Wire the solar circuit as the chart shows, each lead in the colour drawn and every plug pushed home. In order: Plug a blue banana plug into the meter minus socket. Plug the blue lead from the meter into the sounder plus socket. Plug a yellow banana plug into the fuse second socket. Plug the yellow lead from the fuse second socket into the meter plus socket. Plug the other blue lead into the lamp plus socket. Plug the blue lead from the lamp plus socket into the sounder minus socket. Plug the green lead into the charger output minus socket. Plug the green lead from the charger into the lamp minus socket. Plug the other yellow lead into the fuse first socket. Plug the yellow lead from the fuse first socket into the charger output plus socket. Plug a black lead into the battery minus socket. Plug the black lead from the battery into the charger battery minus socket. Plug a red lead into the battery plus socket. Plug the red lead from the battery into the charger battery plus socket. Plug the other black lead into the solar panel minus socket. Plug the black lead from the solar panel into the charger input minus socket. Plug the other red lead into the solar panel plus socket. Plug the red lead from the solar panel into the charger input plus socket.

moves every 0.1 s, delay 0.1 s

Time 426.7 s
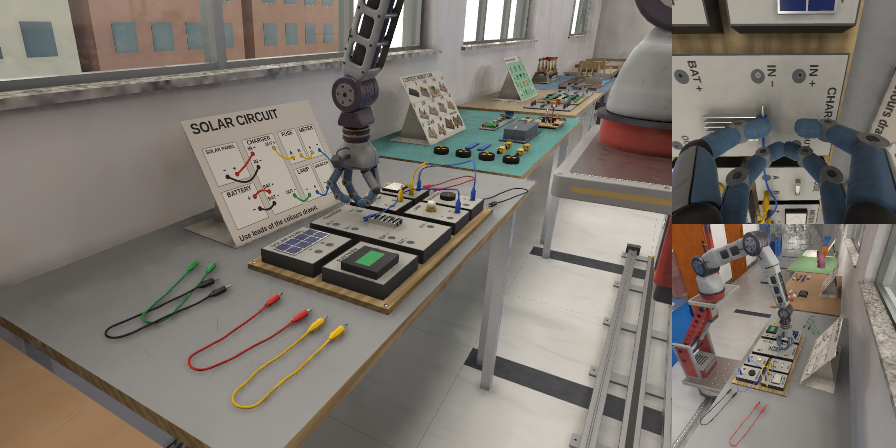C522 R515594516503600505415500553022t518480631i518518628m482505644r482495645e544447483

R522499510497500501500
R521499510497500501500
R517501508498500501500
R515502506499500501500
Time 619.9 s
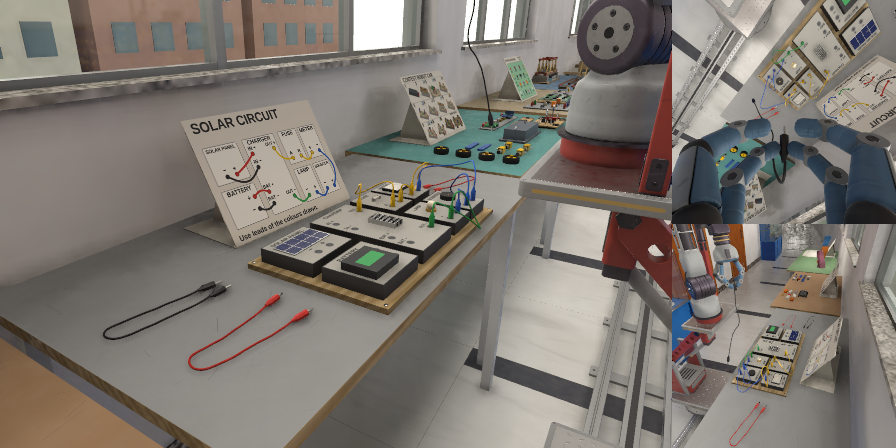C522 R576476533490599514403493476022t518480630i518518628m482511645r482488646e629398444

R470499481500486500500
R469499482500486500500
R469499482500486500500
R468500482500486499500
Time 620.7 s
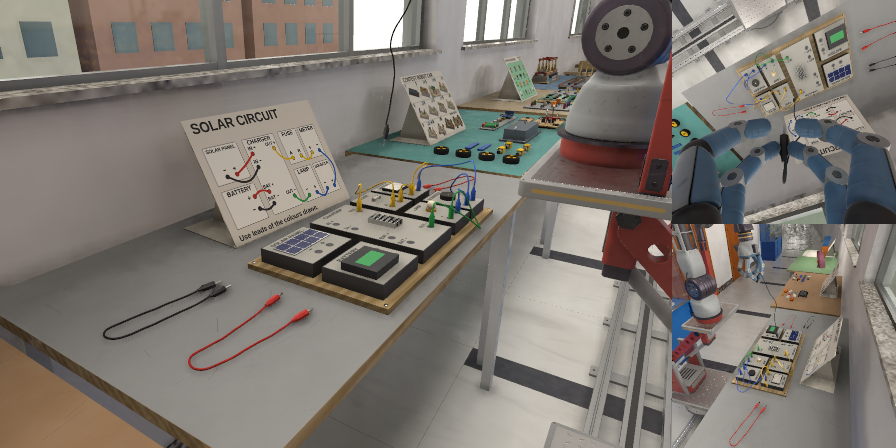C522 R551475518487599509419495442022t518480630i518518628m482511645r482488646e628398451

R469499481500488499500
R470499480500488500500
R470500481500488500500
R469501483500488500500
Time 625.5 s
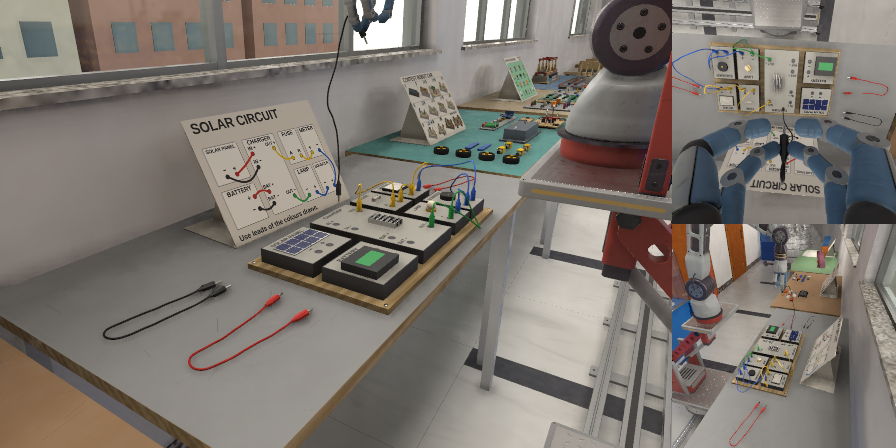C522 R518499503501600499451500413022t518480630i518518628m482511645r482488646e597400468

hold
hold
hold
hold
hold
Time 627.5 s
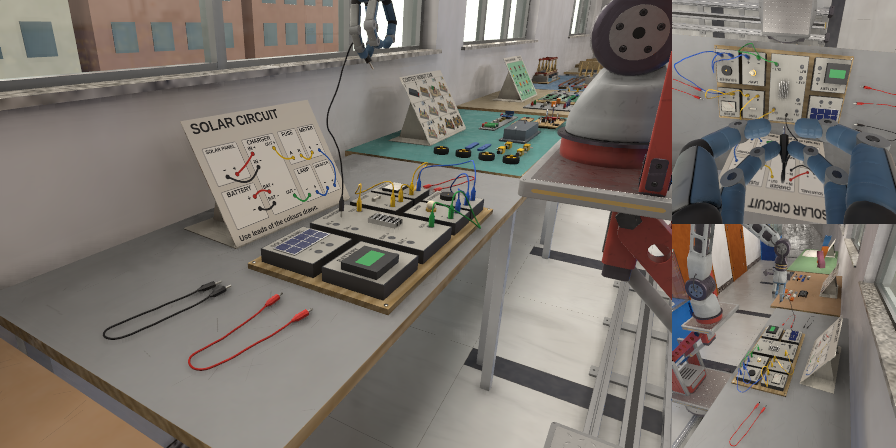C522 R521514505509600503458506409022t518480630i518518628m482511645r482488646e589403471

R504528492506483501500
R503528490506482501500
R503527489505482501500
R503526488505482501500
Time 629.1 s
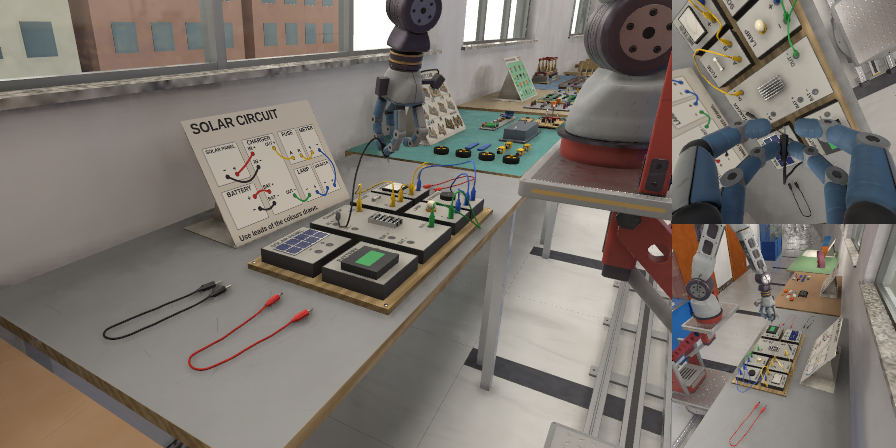C522 R530557486491599514549517414022t518480630i518518628m482511645r482488646e572409469

R507525485495485501500
R505525486494486503500
R502526487492486504500
R501524488491487505500
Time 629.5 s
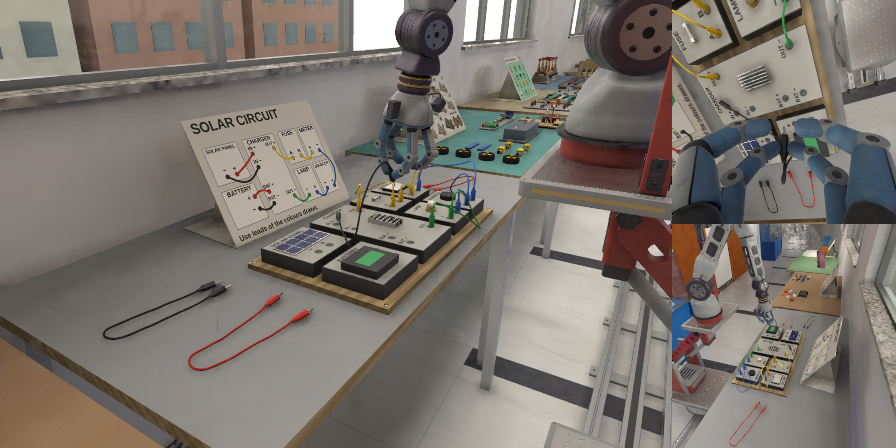C522 R532568480486599504565512425022t518480630i518518628m482511645r482488646e563415472

R500523488490487505500
R500521489489489506500
R500521490489490506500
R501521489488491506500
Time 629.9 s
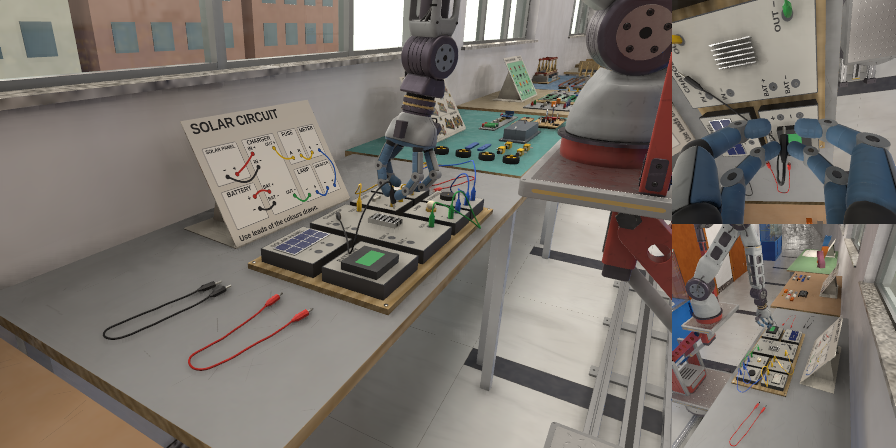C522 R532577475480597487576507436022t518480630i518518628m482511645r482488646e554423480

R500521489488492506500
R501521491488494506500
R502519492489495505500
R501518494492497504500
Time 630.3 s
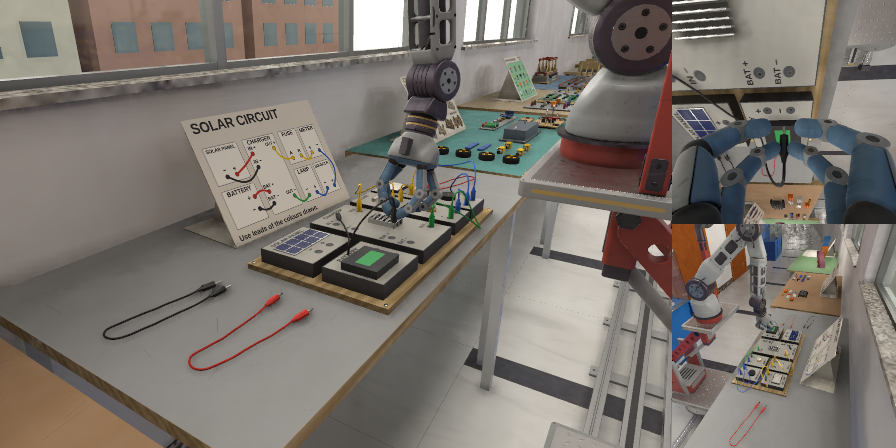C522 R532585470475592470582504443022t518480630i518518628m482511645r482488646e546434491

R500516496495498503500
R500514498497499502500
R500511499
R500508500
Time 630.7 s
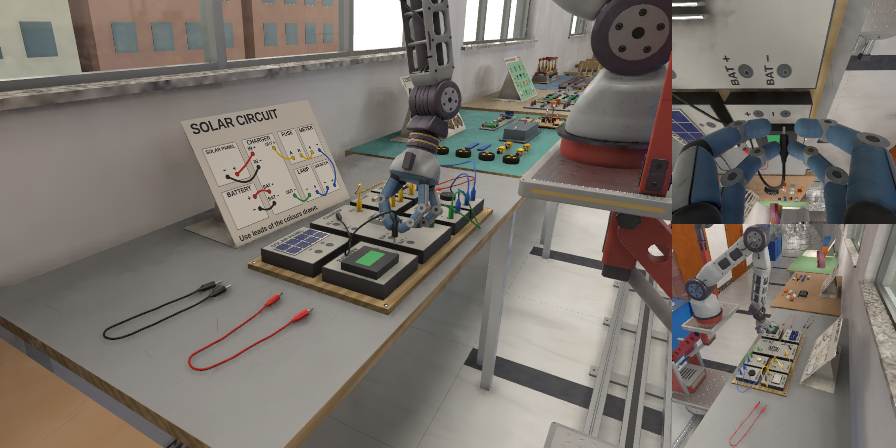C522 R532591468472589463584503445022t518480630i518518628m482511645r482488646e542442496

R500506501
hold
hold
hold
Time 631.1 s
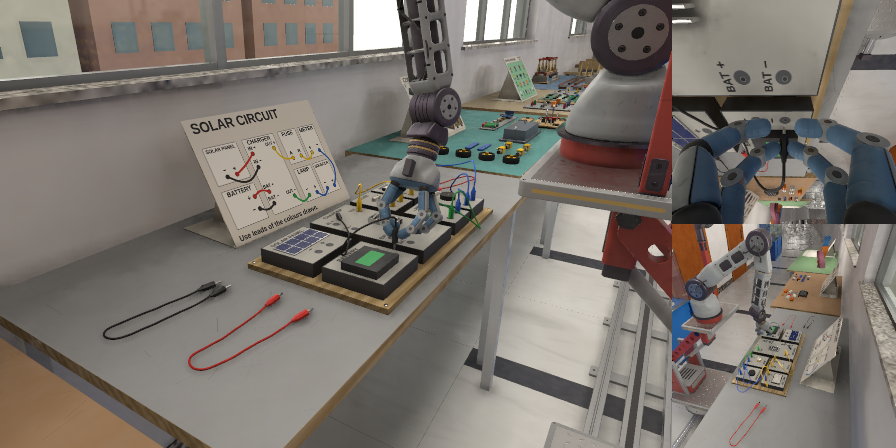C522 R532593468472588462584503445022t518480630i518518628m482511645r482488646e541444496

hold
hold
hold
hold
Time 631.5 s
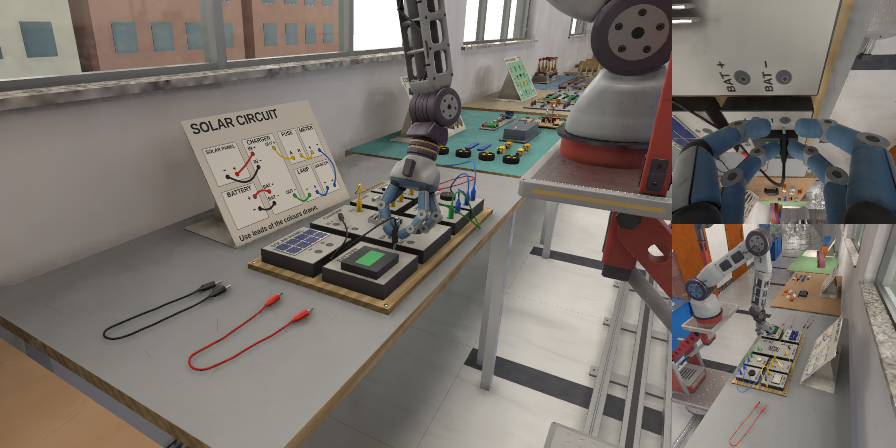C522 R532593468472589463584503445022t518480630i518518628m482511645r482488646e541444496

R500501500
R501503500499499500500
R501505500
R501506500
R501505500
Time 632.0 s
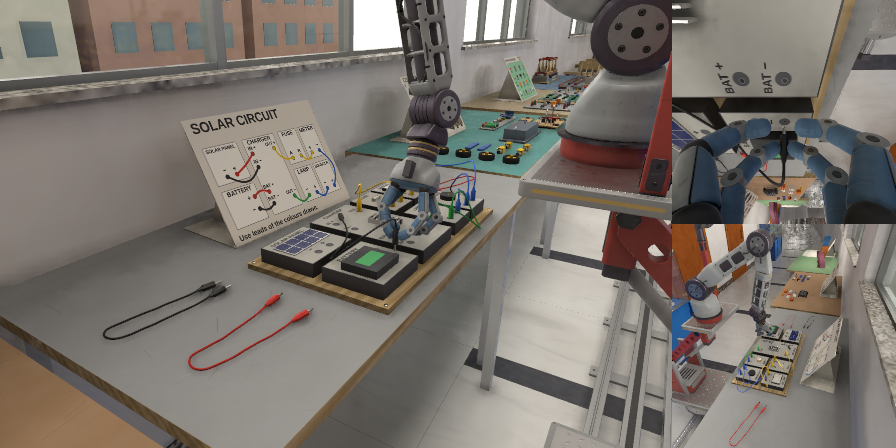C522 R532595468473588462584502446022t518480630i518518628m482511645r482488646e540446497

R501504500
R501503500
R501503500
R501503500
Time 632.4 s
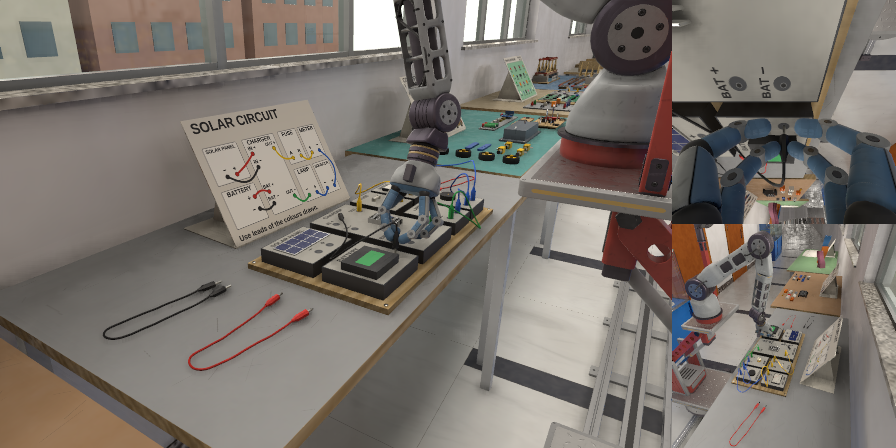C522 R533596468473588462584502446022t518480630i518518628m482511645r482488646e539447498

hold
R500502500
R500503500
hold
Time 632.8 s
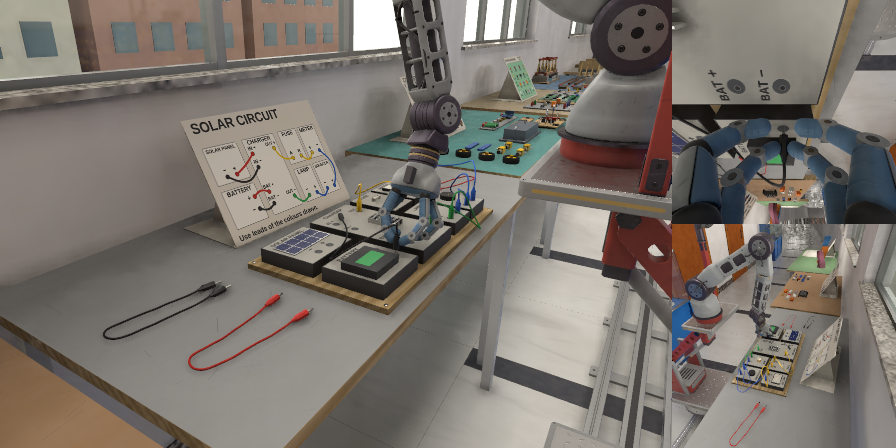C522 R533597468473588462584502446022t518480631i518518628m482511645r482488646e538448498

R501502500
R500500500
hold
hold
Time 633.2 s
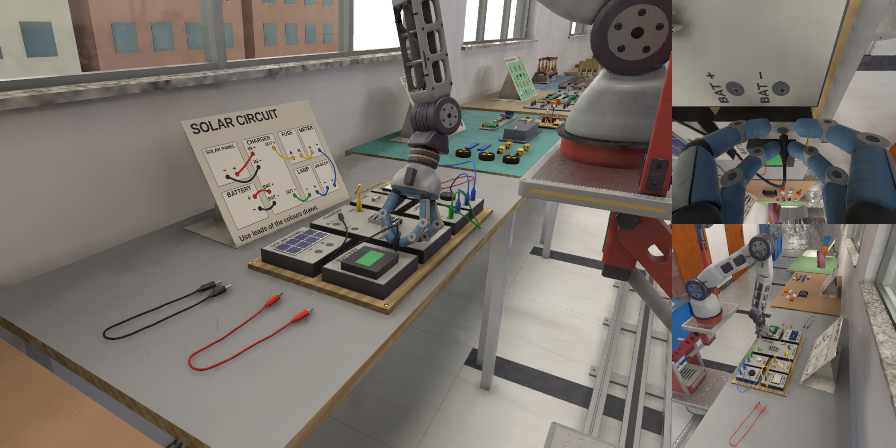C522 R533597469473588461584502446022t518480630i518518628m482511645r482488645e538448498

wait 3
R500501500
R500502500
R501503501
R501504501
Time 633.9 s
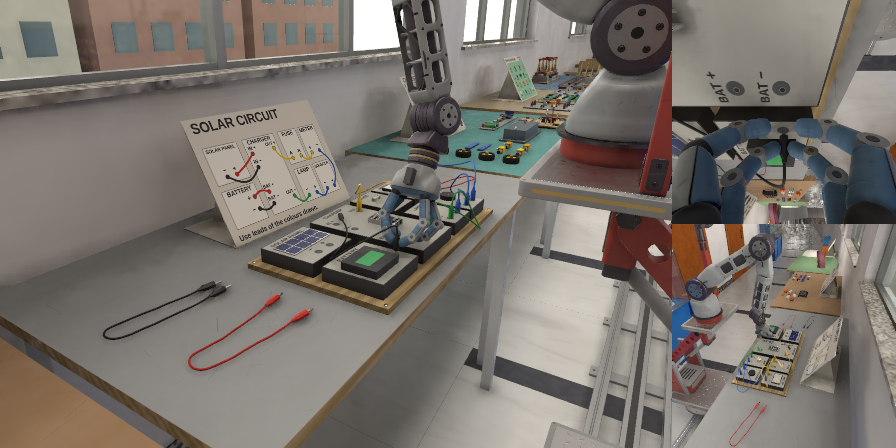C522 R533598468473588461584502446022t518480630i518518628m482511645r482488645e538449499

R500504501
R499504500
hold
hold
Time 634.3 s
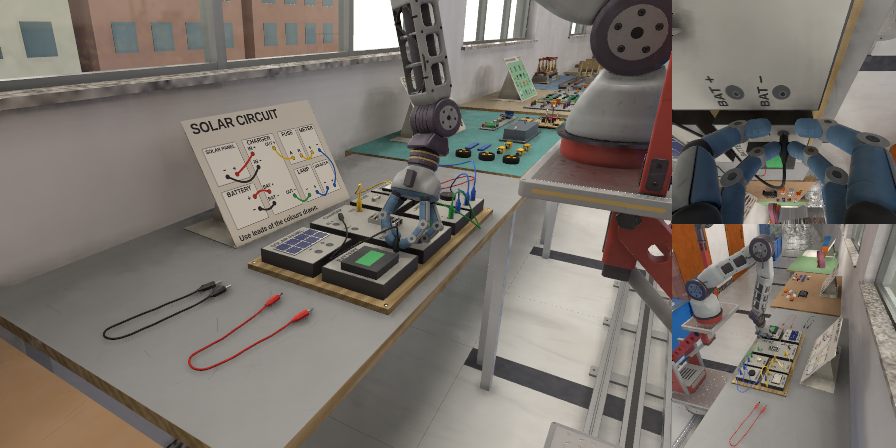C522 R533599469473588461584502446022t518480630i518518628m482511645r482489645e538450499

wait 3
Rm500508499r500492499
Rm500507499r500493499
Rm500507498r500493498
Rm500506501r500494501
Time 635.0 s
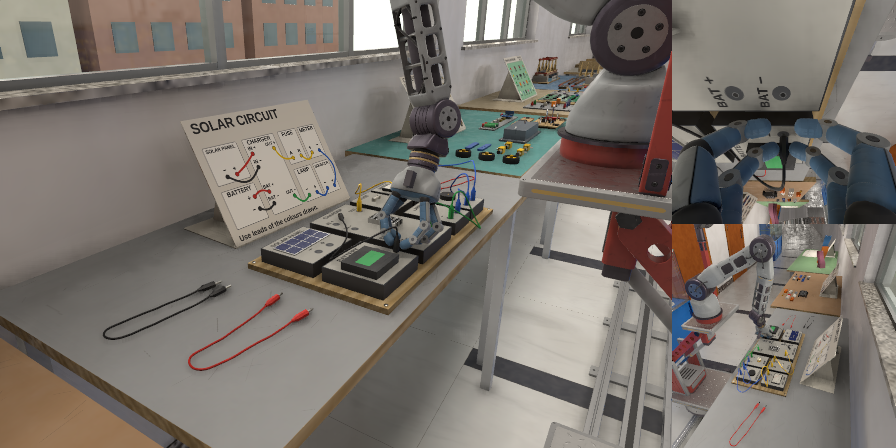C522 R533599469473588461584502446022t518480630i518518628m482516644r482483644e537450499

R500500500m500502502r500498502
Rm500500503r500500503
Rr500502502
hold
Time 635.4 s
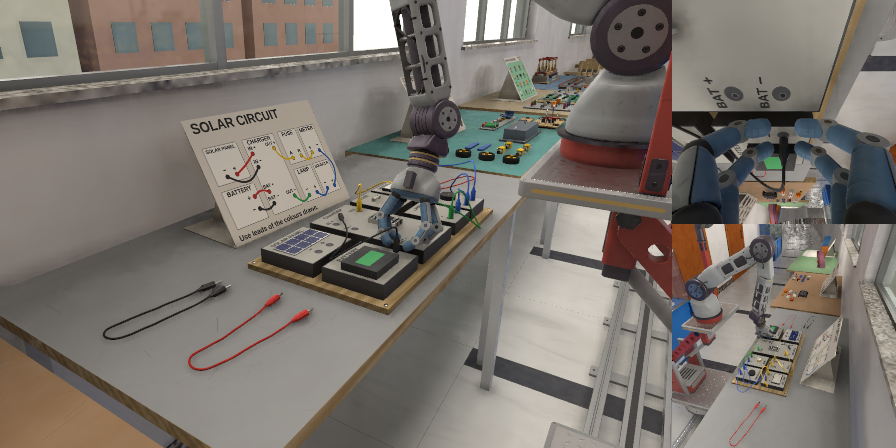C522 R533599469473588462584502446022t518480630i518518628m482519646r482480646e537450499

hold
R500498500501501498500r500501500
R499495499502501497500
R499492498504500496500
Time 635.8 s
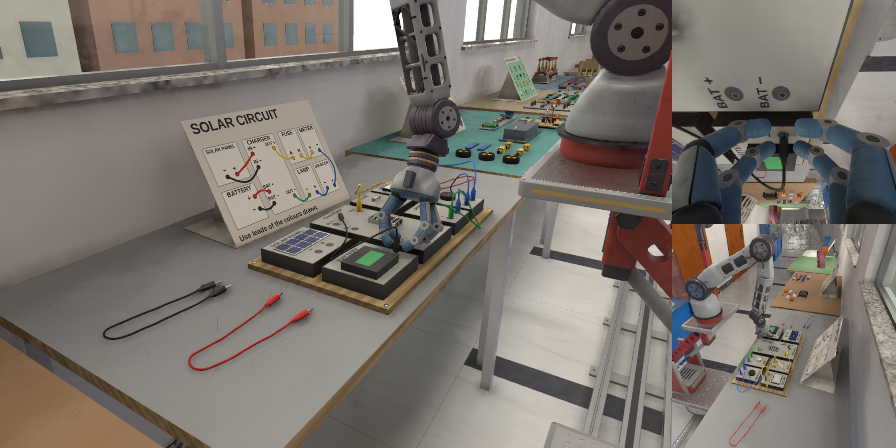C522 R533598469474589463584501445022t518480631i518518628m482518646r482482647e538449497

R498490499505500496500
R499491499504500496500
R499494499503500496500
R499497500
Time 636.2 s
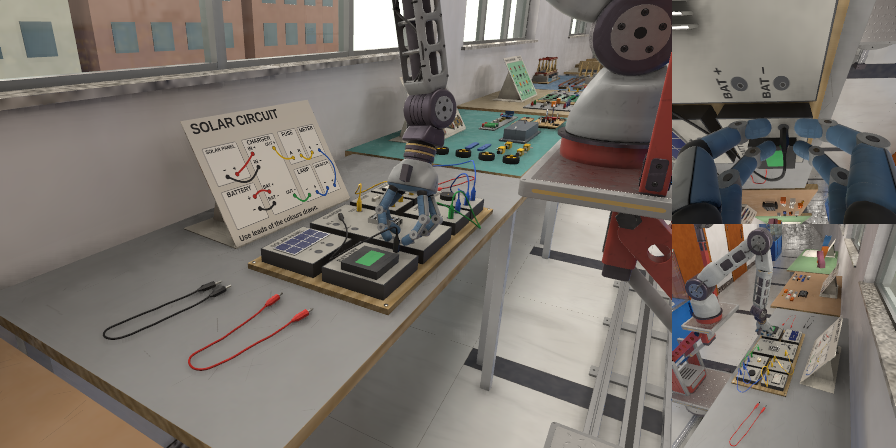C522 R533595468479592468584500445022t518480631i518518628m482518646r482482647e539443491

hold
hold
hold
Rm500492500r500508500
Rm500491500r500510499
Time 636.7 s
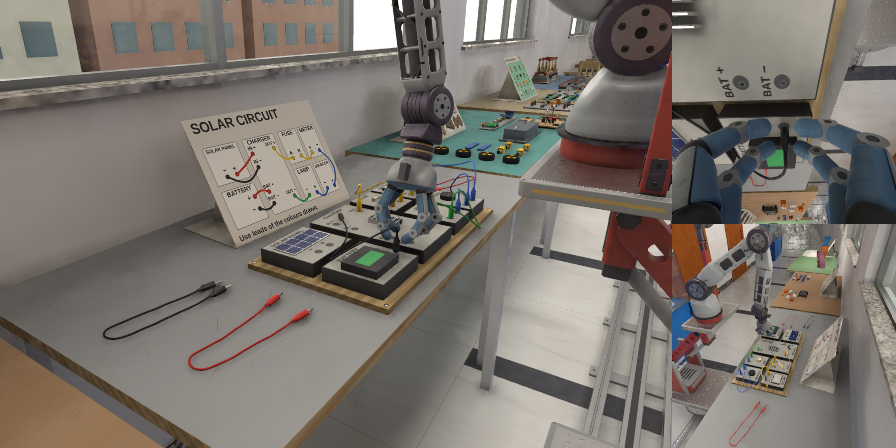C522 R532595468480593468584499445022t518480631i518518628m482517646r482483647e539442491

Rm500491500r500510499
Rm500493499r500507499
Rm500491498r500507498
Rm500487496r500510497
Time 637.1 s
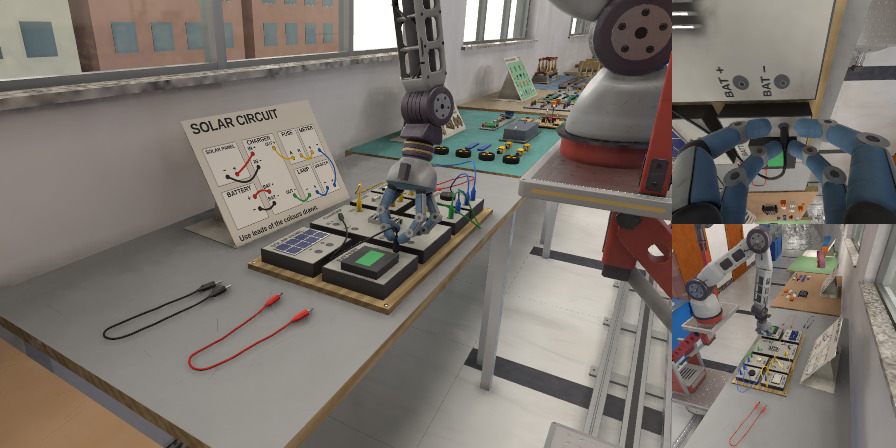C522 R533595468480593468584499445022t518480631i518518628m482511647r482490647e539442491

Rm500486495r500514495
Rm500485493r500515493
Rm500485493
Rr500515493
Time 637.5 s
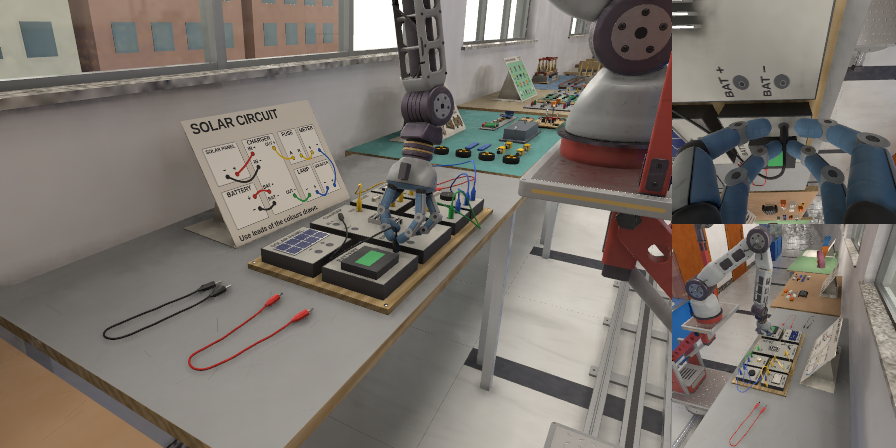C522 R533595468480593468584499445022t518480631i518518628m482510647r482490647e539442491

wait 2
R500502500
R500504500
R500504500
R500505499
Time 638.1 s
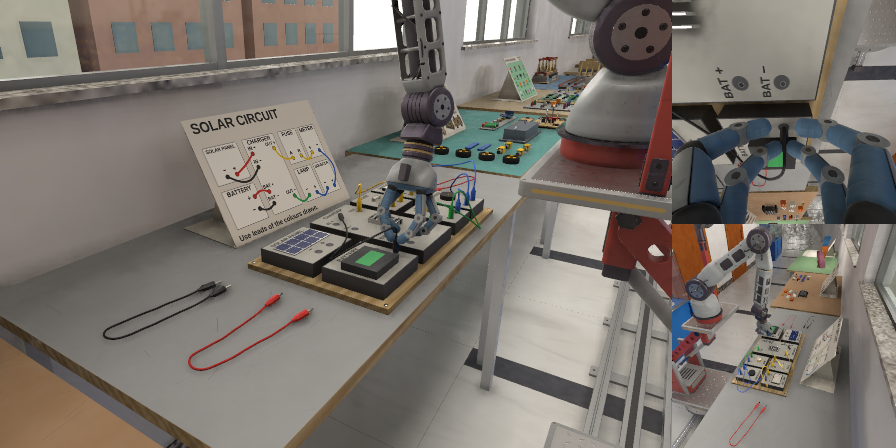C522 R533595468480593468584499445022t518480630i518518628m482510647r482490647e539443491

R500505499
R500506500
R500506500
R500506500
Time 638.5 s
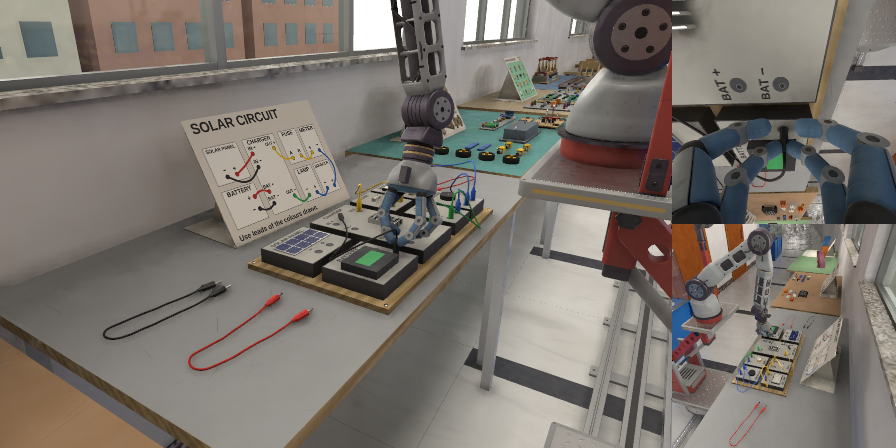C522 R533597468480593468584500445022t518480630i518518628m482510647r482490647e538444491

R499506500
R499507500m500494498r500507498
Rm500491497r500509497
Rm500488495r500512496
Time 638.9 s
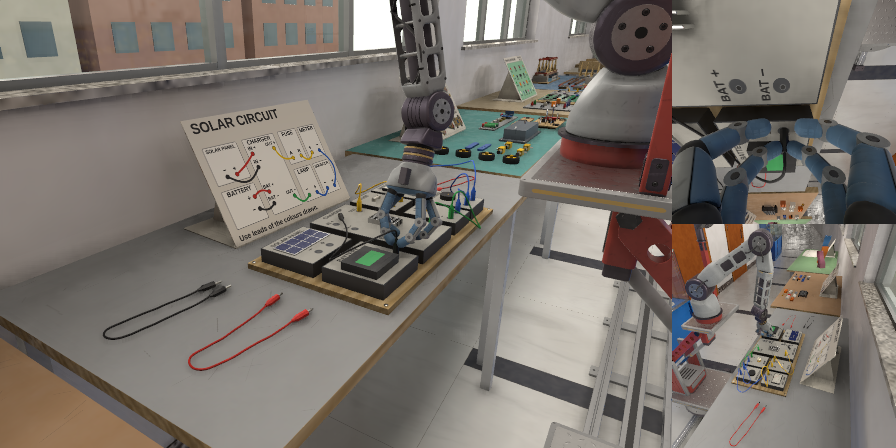C522 R533597468479592468584500445022t518480630i518518628m482510647r482490646e538445492

Rm500486494r500513495
hold
Rr500514495
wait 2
R500503500
R500501500
R500498500
R500496500
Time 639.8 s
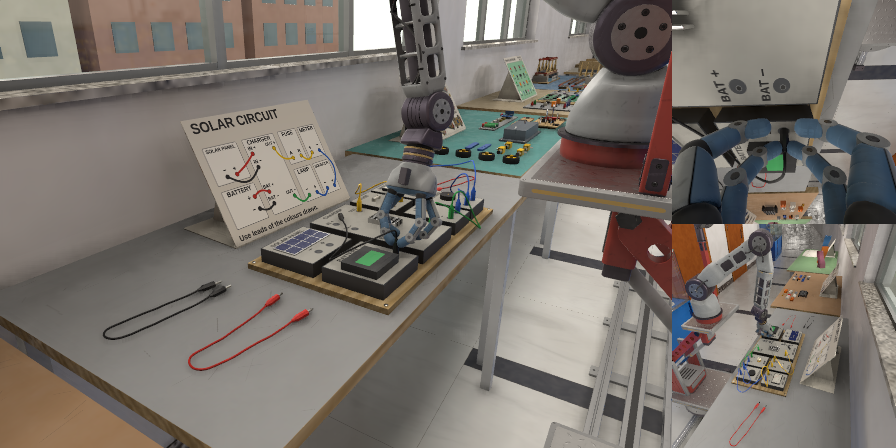C522 R533597468479592468584500445022t518480630i518518628m482510646r482490647e538444491

Rm500494499r500505498
Rm500491498r500508496
Rm500488496r500511494
Rm500486495r500514494
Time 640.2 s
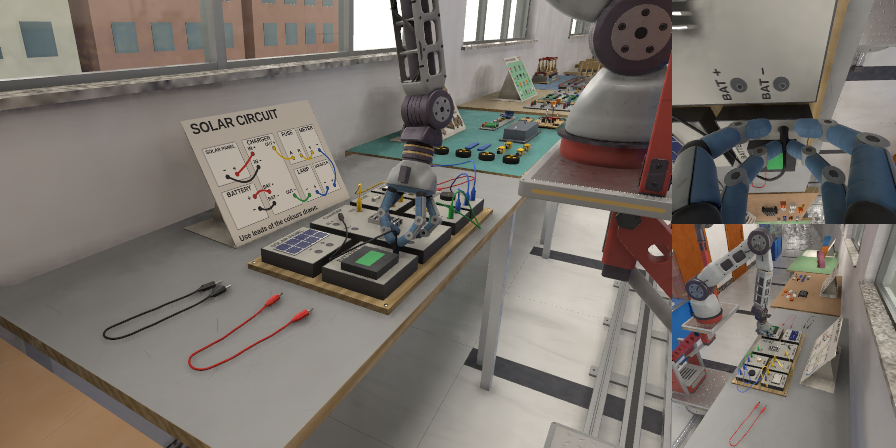C522 R533596468480593468584499445022t518480631i518518628m482509647r482490646e538444491

Rm500485493r500515493
Rm500502498r500494499
Rm500507499r500493499
Rm500507499r500493499
Rm500509500r500491500
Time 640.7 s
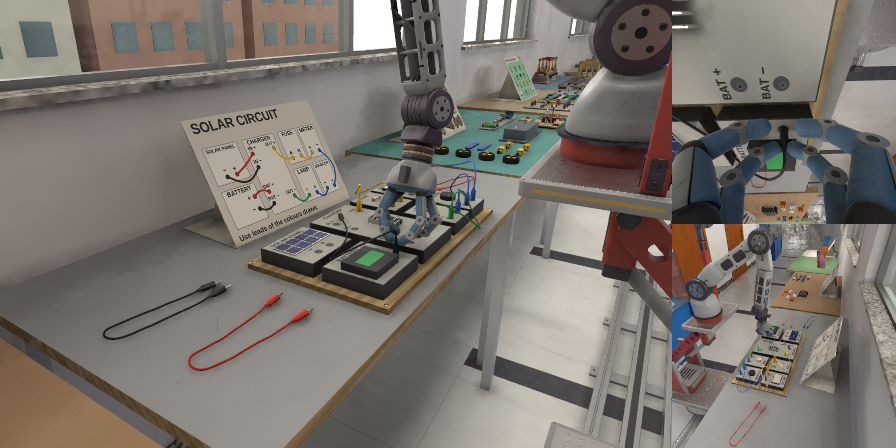C522 R533596468480593468584499445022t518480630i518518628m482514646r482485645e538444491

Rm500505501r500496501
Rm500502501
Rr500501501
hold
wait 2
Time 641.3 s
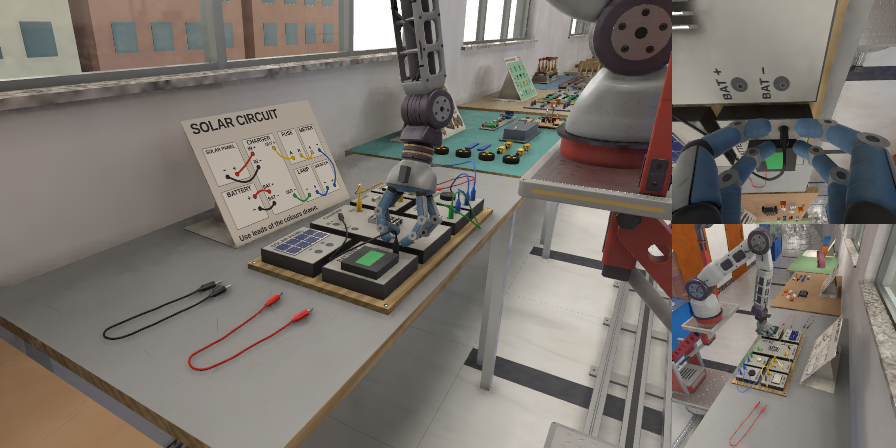C522 R533596468480593468584499445022t518480630i518518628m482518647r482482647e538444491

R500495501
R501490502
R503483504
R503479507501499500500
R501476512505496499500
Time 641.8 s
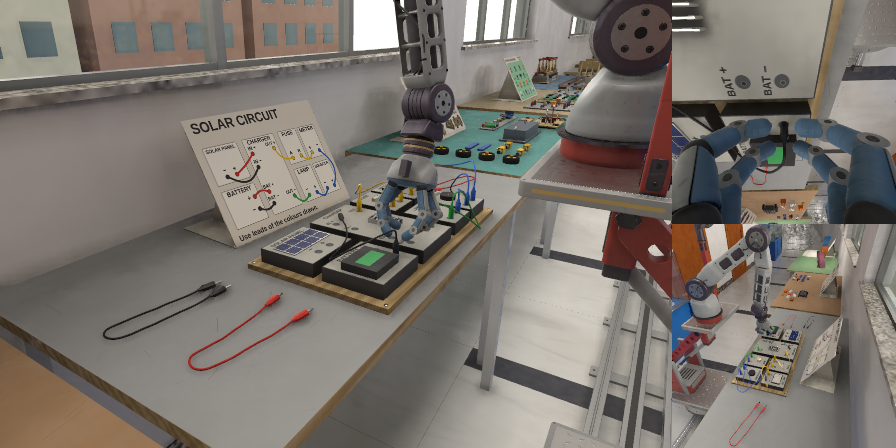C522 R533591469480593469584500445022t518480631i518518628m482518647r482482647e543437491

R498478516509494497500
R494483516513492496500
R490488516515492496500
R488492515516492496500
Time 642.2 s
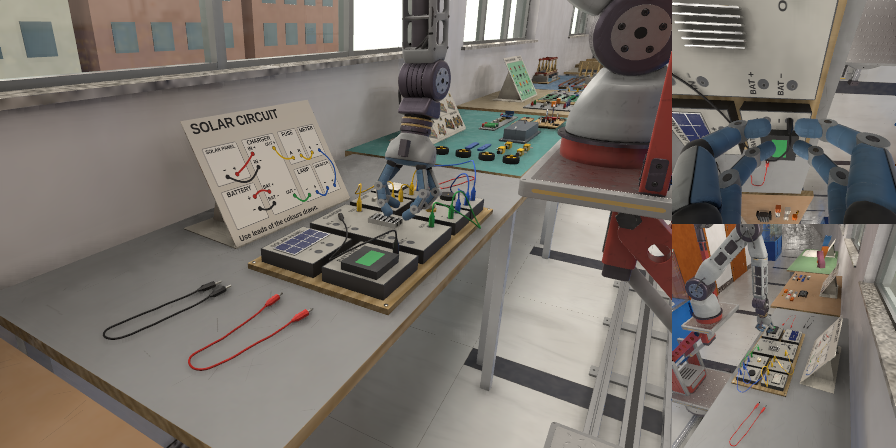C522 R532583476485597480588504453022t518480631i518518628m482518647r482482647e550428484

R489493515516492497500
R491495511513494497500
R493496508509496498500
R493497507507497499500
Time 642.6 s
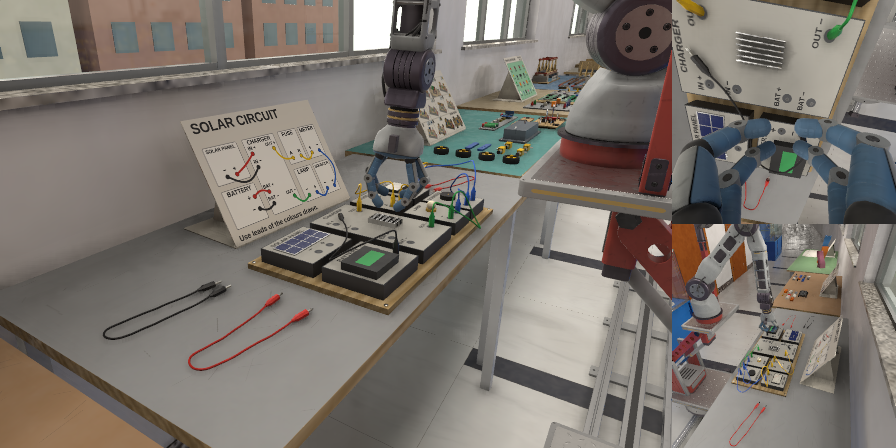C522 R528581482490600498593508463022t518480631i518518628m482518647r482482647e551425478

R495497507506498499500
R496497505506498498500
R496496505506497498500
R493495508509496497500
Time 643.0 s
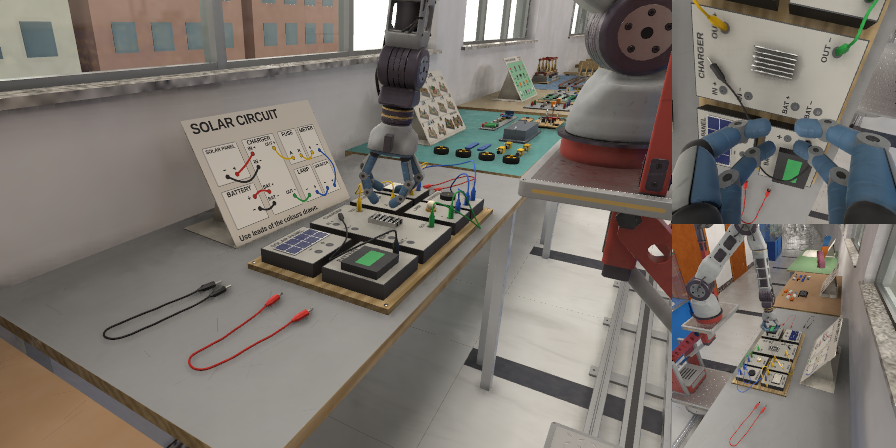C522 R526580484492599506594510467022t518480631i518518628m482518647r482482647e551425475

R489494513513495496500
R487494514517494495500
R487494515518494495500
R487496515518494495500
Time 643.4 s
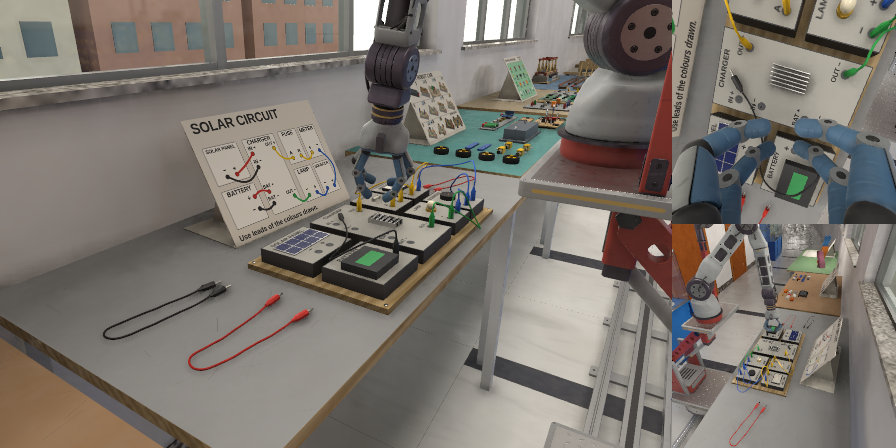C522 R522577490496597524597510476022t518480630i518518628m482518647r482482647e549425470

R487500514518494495500
R487503513518494495500
R487505513518494495500
R488506513518494496500
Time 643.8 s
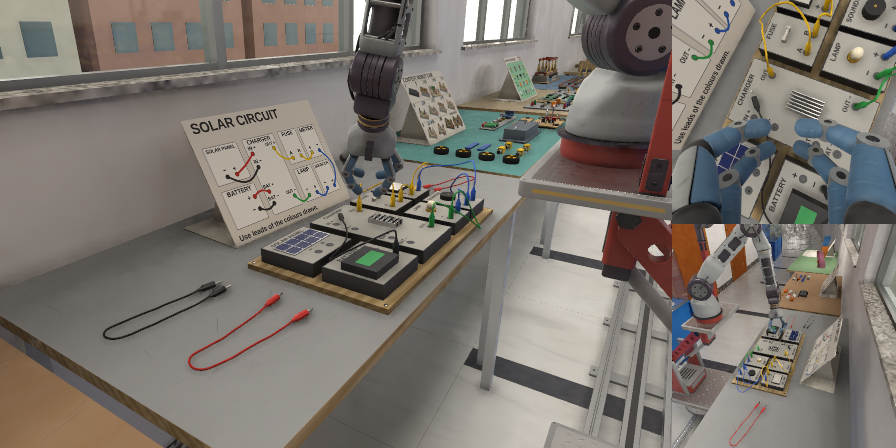C522 R517577496500588547599508486022t518480631i518518628m482518647r482482647e542432464

R488506513518493496500
R488507513518493497500
R487507514518494497500
R487508514518494497500
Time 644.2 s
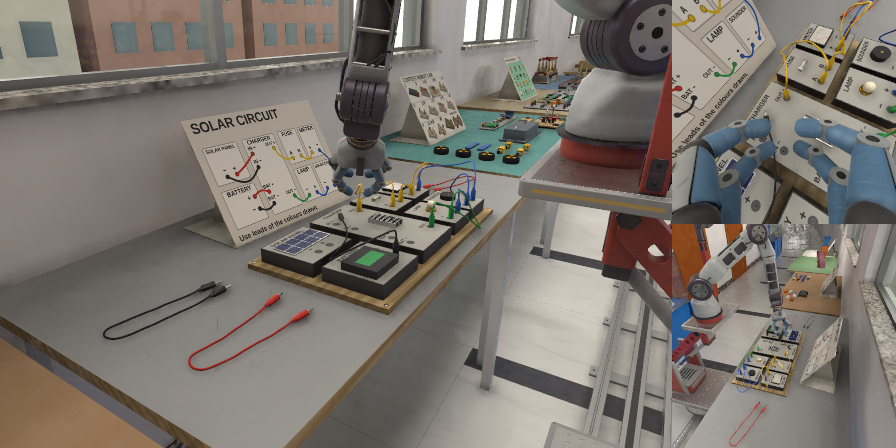C522 R512579502498574567600505497022t518480630i518518628m482518647r482482647e533442459

R488508513518494498500
R489509512518494499500
R490510512518494499500
R492514509515494499500
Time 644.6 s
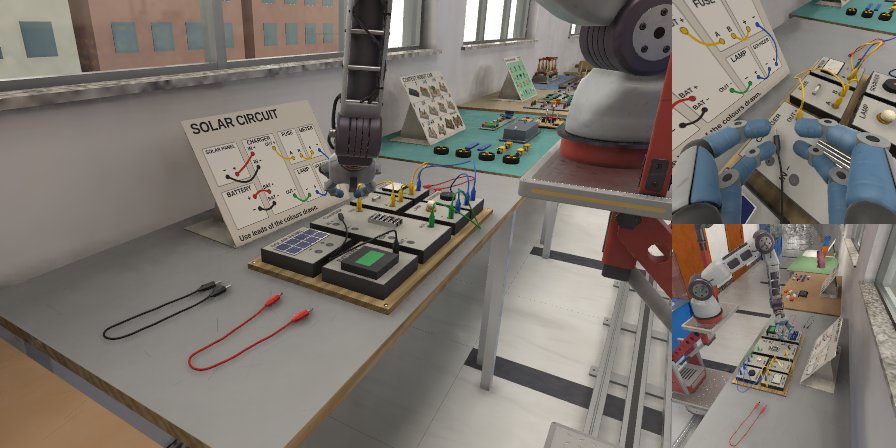C522 R507582508494555583600502506022t518480630i518518628m482518647r482482647e525456456

R494517506511495500500
R496517503507497500500
R498515502504499500500
R499509500
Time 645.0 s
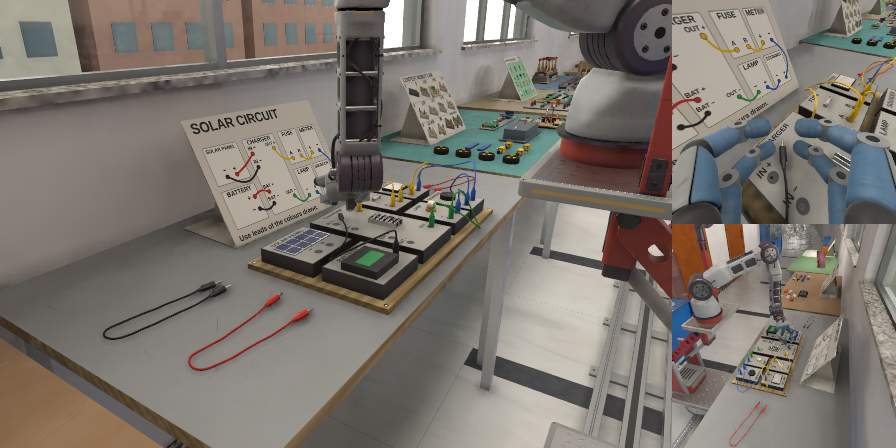C522 R504588511490543590599500511022t518480631i518518628m482518647r482482647e520468455

hold
R500500500
hold
hold
R500501500
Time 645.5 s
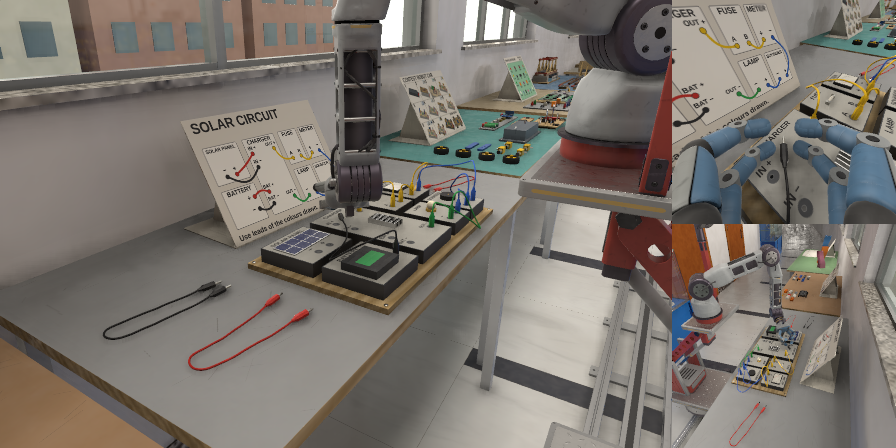C522 R504590511490543590599500511022t518480631i518518628m482518647r482482647e519469454

R500503500501499500500
R500505500
R500506501501499501500
R500506501501499501500
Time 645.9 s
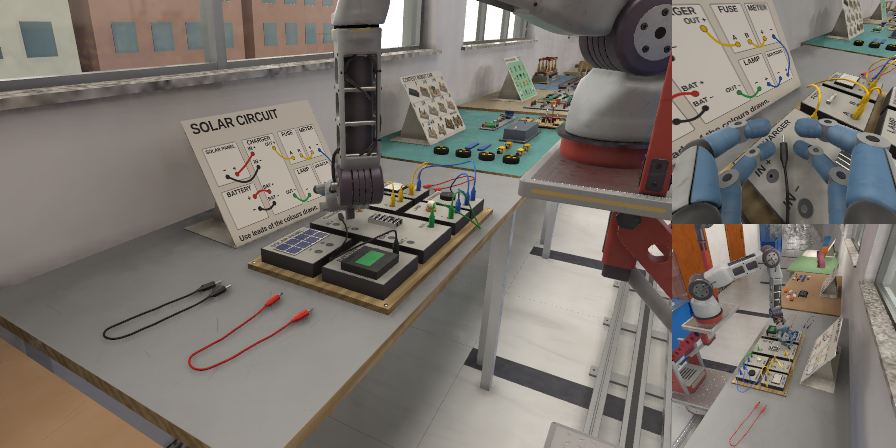C522 R504591511489542590599500513022t518480631i518518628m482518647r482482647e519471454

R500506501
R499506500501499500500
R499506501501499500500
R500507501501499500500
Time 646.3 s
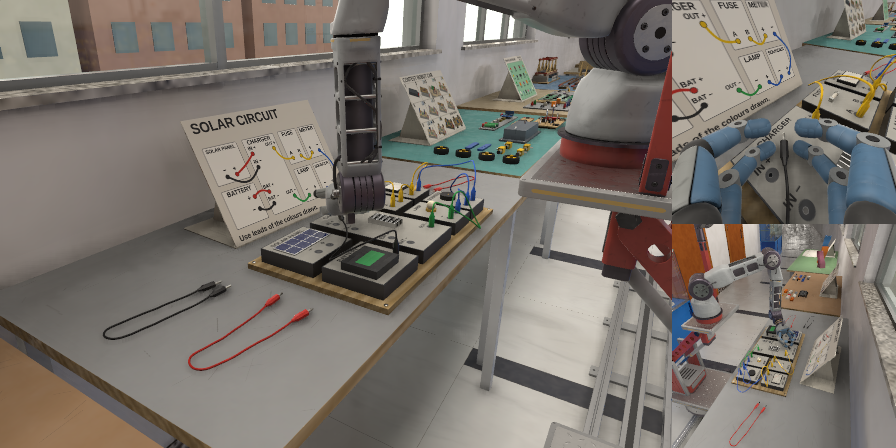C522 R504594511487540591599500514022t518480631i518518628m482518647r482482647e518474454

R500506501501499500500
R500506500501499500500
R500505500501499500500
hold
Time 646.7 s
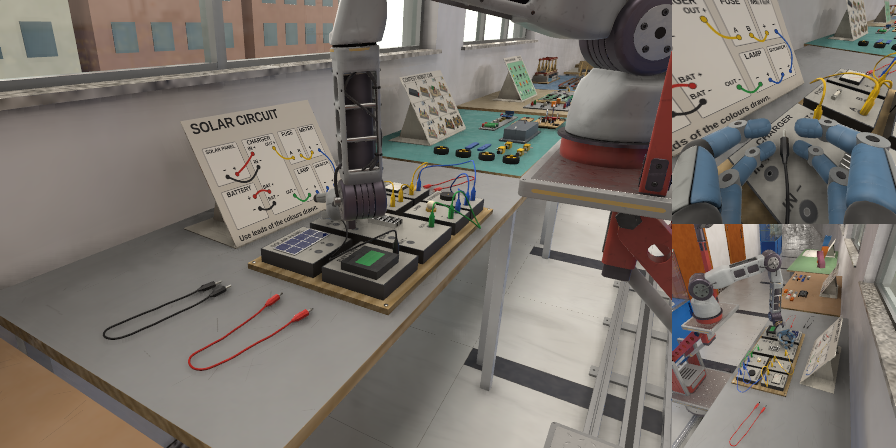C522 R504596511486539591599500515022t518480631i518518628m482518647r482482647e517477454

R499501501
R499501500
R499502500
R500502499
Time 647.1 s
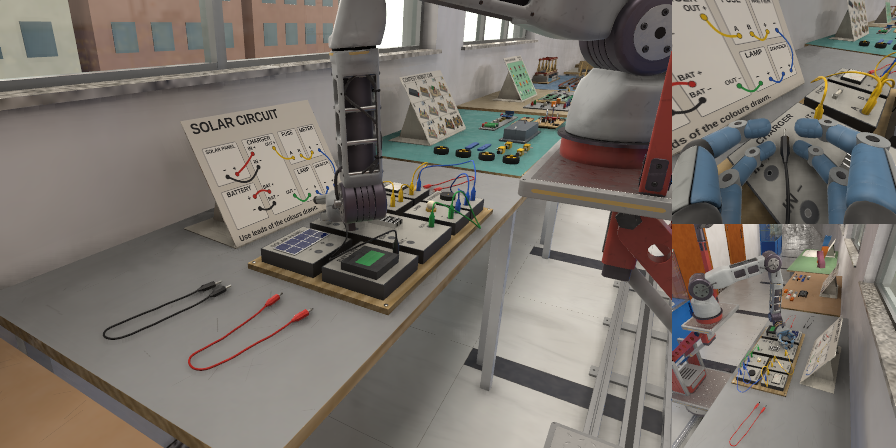C522 R504597511486539591599500515022t518480630i518518628m482518647r482482647e517478454

R500502500
R500503500
R500500500m500500499
hold
hold
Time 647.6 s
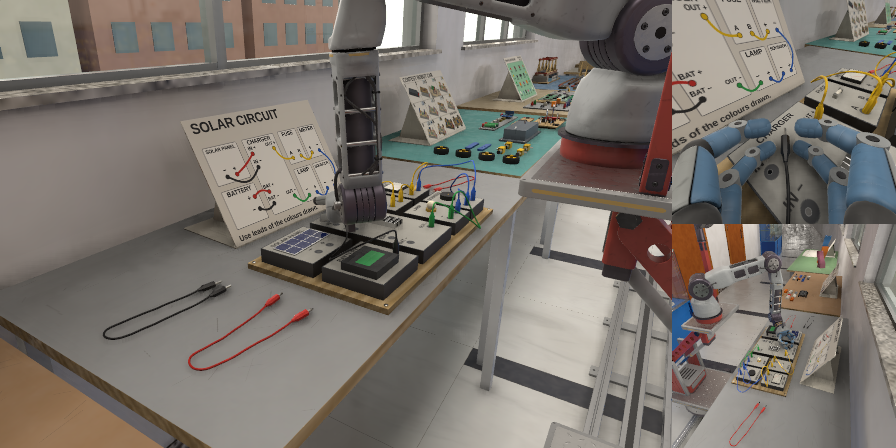C522 R504597511486539591599500515022t518480631i518518628m482518646r482482647e517478454

hold
Rm500500501
hold
hold
R500501500
R500502500
hold
Rm500501500
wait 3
Rm500487496r500512497
Rm500485494r500514495
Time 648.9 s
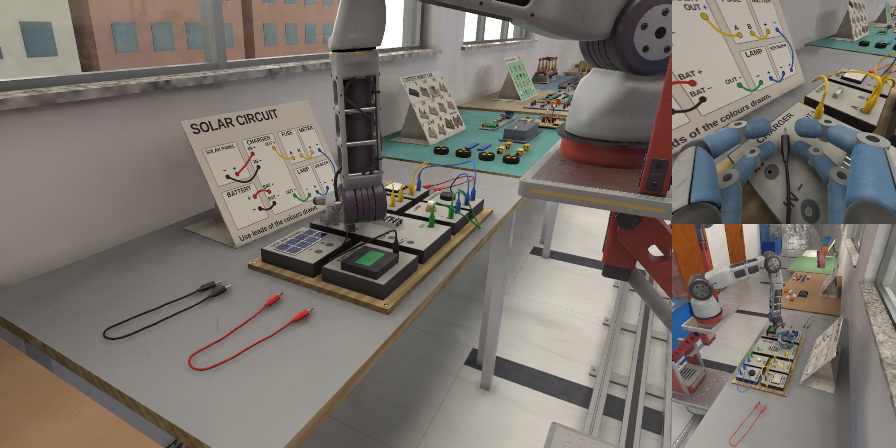C522 R504597511486539591599500515022t518480630i518518628m482518646r482484646e517478454

Rm500486495r500512496
Rm498493497r498505498
Rm498494498r498505498
Rm498494498r497505498
Rm498494498r497505499
hold
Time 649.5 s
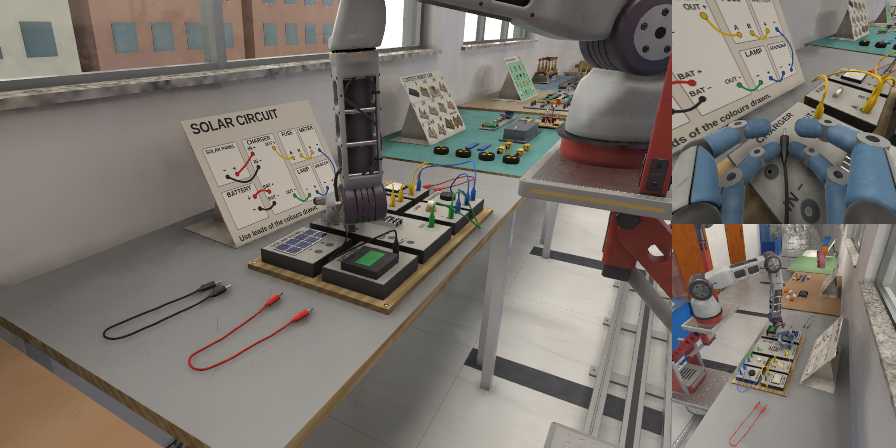C522 R504597511486539591599500515022t518480630i518518628m482512645r482488645e517478454

hold
R500497499499500500500
R500491498498499500500
R500484496497499500500
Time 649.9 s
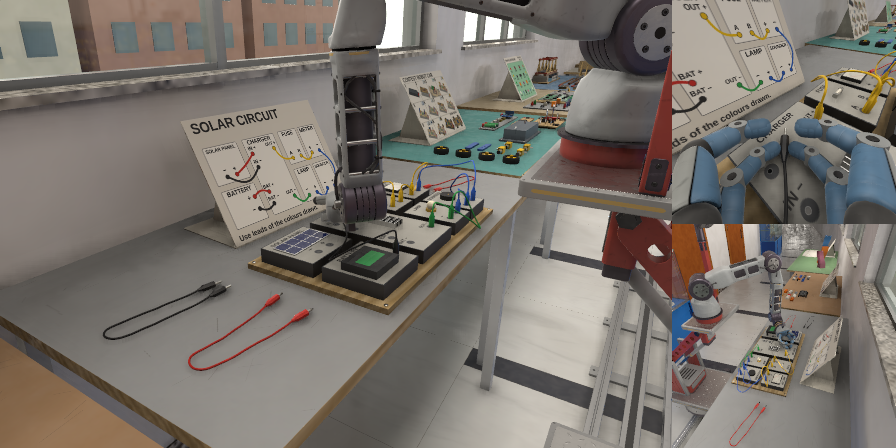C522 R504595511485540591599501516022t518480630i518518628m482512645r482488646e517476454

R501480492494498499500m500492497
R502477486490498499500m500490496
R504476480486497498500
R506477477484496498500m500490496r500506498
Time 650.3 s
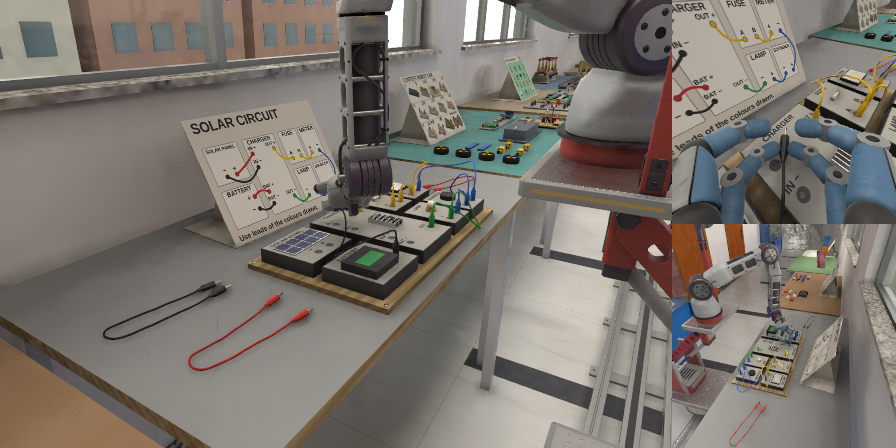C522 R504587505483551584598501519022t518480630i518518628m482511644r482487646e523461453

R507478476483495498500
R507478475483495499500r500508497
R506478474483496499500
R506479474482496499500
